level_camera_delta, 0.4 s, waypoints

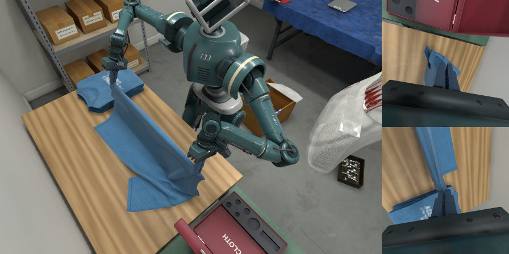R -392 822 913, -30 91 -27, -70 -40 -59, 4. L 25 825 418, -21 90 -38, -71 -40 -58, 3. Base. Camera 1871, 0 80 60, 100 0 0

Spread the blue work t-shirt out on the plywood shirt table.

R535539530518500480498 L535539529523501483497 B500500500
